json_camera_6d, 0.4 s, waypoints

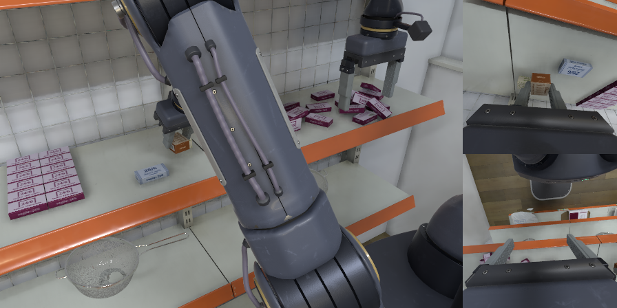R 266 -113 741, 2 86 51, -86 27 -42, 110. L -118 -33 818, -29 54 79, -79 33 -51, 35. Camera 1422, -2 -86 -52
{"right": {"position": [0.266, -0.113, 0.741], "rotation": [0.502, 0.438, -0.746, -0.865, 0.271, -0.423], "gripper": 0.110}, "left": {"position": [-0.118, -0.033, 0.818], "rotation": [0.535, 0.776, -0.335, -0.794, 0.326, -0.513], "gripper": 0.035}}

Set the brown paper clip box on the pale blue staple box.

{"right": {"position": [0.266, -0.113, 0.741], "rotation": [0.502, 0.439, -0.746, -0.865, 0.271, -0.422], "gripper": 0.110}, "left": {"position": [-0.165, -0.003, 0.776], "rotation": [0.445, 0.808, -0.386, -0.865, 0.275, -0.420], "gripper": 0.026}}
